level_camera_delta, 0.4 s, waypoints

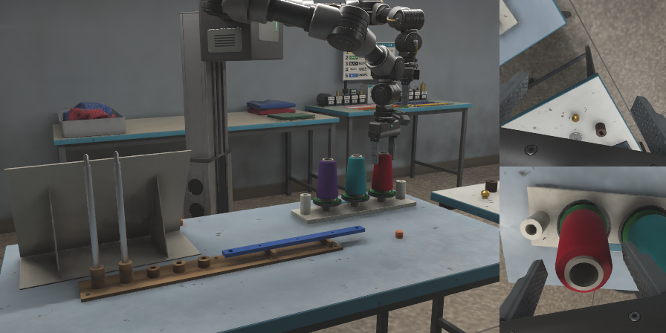R 427 323 1510, 0 100 0, -76 0 -65, 80. L 571 162 1764, 0 100 0, 35 0 94, 110. Camera 485, 0 22 98, 100 2 0

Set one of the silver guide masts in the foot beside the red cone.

R490423487500502500500 L500500500500500500500
